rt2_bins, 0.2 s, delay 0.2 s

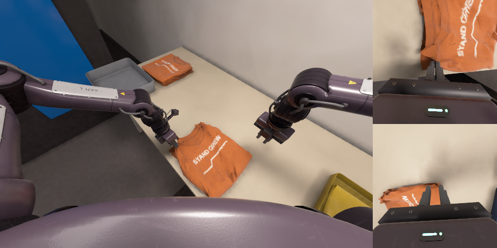R 391 -322 160, 9 -11 -99, -77 -64 0, 20. L 405 51 71, -12 -35 -93, -73 -61 32, 2. Base. Head 0 55. Camera 121 -5 651, 57 0 -82, 0 -100 0

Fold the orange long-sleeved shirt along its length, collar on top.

0 128 128 128 128 128 128 208 127 123 138 135 126 126 251 128 128 128 128 128
